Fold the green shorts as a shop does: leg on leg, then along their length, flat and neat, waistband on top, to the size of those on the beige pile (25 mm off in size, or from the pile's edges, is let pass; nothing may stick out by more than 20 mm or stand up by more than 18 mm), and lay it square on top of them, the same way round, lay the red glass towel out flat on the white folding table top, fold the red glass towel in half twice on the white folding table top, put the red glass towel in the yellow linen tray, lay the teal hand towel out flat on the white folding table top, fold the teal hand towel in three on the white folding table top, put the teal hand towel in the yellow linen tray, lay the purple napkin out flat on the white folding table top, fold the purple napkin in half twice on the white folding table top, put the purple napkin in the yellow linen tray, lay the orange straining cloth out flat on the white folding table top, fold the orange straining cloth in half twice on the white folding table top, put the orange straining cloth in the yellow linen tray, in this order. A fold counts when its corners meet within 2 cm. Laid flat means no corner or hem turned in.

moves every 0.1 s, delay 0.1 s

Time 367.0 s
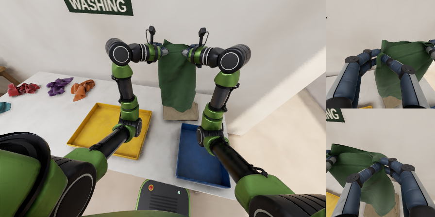C552 R538561385491526596599490512000t500493644i512508646m488510646e561626305 L503562390534526590592510462000t500507644i512491646m488491646e464627319 E508552

hold
hold
hold
hold
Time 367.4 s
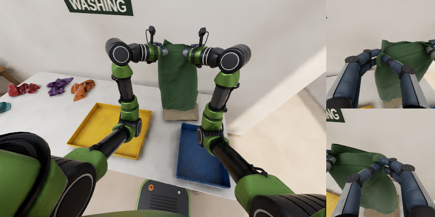C552 R538561385491526596599490512000t500493644i512508646m488510646e561626306 L503562390534526590592510462000t500507644i512491646m488491646e464627319 E508552

R502499503 L502499502500499500500
R504499508 L504499506
R507499516500499500500 L507499513500498500500
R509500521 L509500518500497500500
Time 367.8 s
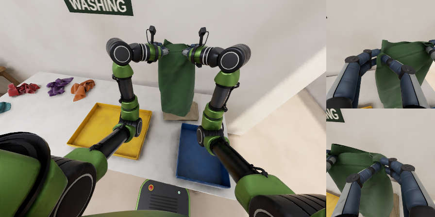C552 R538561387491526596599490512000t500493644i512508646m488510646e561626306 L504562391533526590592510463000t500507644i512491646m488491646e465627319 E508552

R510501525499498500500 L510501521499496500500
R510502526 L509502521499496500500
R509502526499498500500t500513494i500488495m500490496 L509502521499496500500
R507503526t500512494 L508502522500496500500
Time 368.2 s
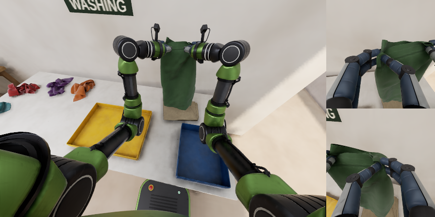C552 R542562395489527596598490514000t500493644i512508646m488510646e564623308 L507563398530527591594510466000t500507644i512491646m488491646e467625320 E508552

R507503526500498500500i500489495m500491496 L507503522500496500500
R507505526 L506504523500496500500
R506505526500498500500t500513493i500488494m500490495 L506505523500496501500
R506505526m500490496 L506505523500495501500
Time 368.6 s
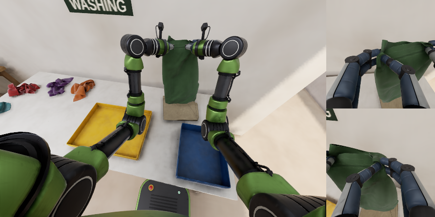C552 R544564405487528595598490516000t500493644i512507646m488510646e566620310 L509564406525528593595510471000t500507644i512491646m488491646e470623321 E508552

R506505526499499500500 L505505523500495500500
R506506526499499500500t500512494i500489495 L505506524499496500500
R506506526499499500500t500515492i500487494m500488495 L505506524499496500500
R505507526t500518491i500484493m500486494 L505507524499497500500
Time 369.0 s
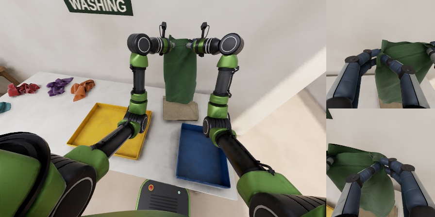C552 R546566415486529595598490518000t500493644i512507646m488510646e568617313 L511566415520529594597510476000t500507644i512491646m488491646e472621322 E508552

R504509525t500520488i500482491m500484492 L503508524500497500500t500486493i500512495m500511495
R502510525t500523486i500480489m500481491 L502509524
R501512524t500525484i500478488m500479490 L501511524500499500500
R500512524499501499500t500526483i500477487m500478489 L500513523
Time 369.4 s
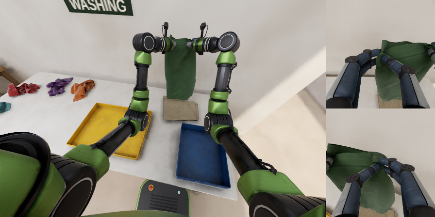C552 R547569424485529594598490519000t500494644i512507646m488510645e568613315 L512569424517530594597510479000t500507644i512491646m488491646e472619324 E508552

R499513523 L499514523499499500500
R499513521m500479489 L498514522
R499512517 L498512518
R499509512 L498509513
